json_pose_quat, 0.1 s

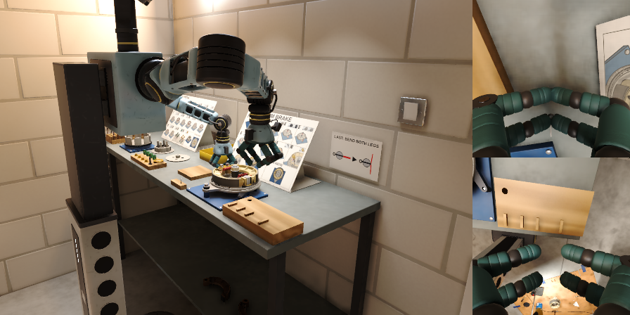R 301 -334 201, 0 0 -100, 18 -98 0, 20, tips 19 -18 109, 19 18 109, -19 18 108, -19 -18 109. L 497 173 11, 0 0 -100, 98 -18 0, 0, tips 19 6 108, 19 -6 108, -19 -8 109, -19 7 109. Base. Camera -308 -1103 527, 54 79 -29, 82 -57 0
{"right": {"position": [0.301, -0.334, 0.201], "rotation": [0.002, 0.996, 0.088, 0.000], "gripper": 0.020, "thumb": [0.019, -0.018, 0.109], "index": [0.019, 0.018, 0.109], "middle": [-0.019, 0.018, 0.108], "ring": [-0.019, -0.018, 0.109]}, "left": {"position": [0.497, 0.173, 0.011], "rotation": [0.000, -0.769, -0.639, 0.001], "gripper": 0.000, "thumb": [0.019, 0.006, 0.108], "index": [0.019, -0.006, 0.108], "middle": [-0.019, -0.008, 0.109], "ring": [-0.019, 0.007, 0.109]}, "base": [0.000, 0.000, 0.000]}

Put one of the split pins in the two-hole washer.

{"right": {"middle": [-0.019, 0.017, 0.108], "ring": [-0.019, -0.017, 0.108]}, "left": {"position": [0.494, 0.171, 0.026], "rotation": [0.001, -0.768, -0.641, 0.001], "thumb": [0.018, 0.004, 0.106], "index": [0.019, -0.002, 0.105], "middle": [-0.019, -0.001, 0.104], "ring": [-0.019, 0.001, 0.104]}}
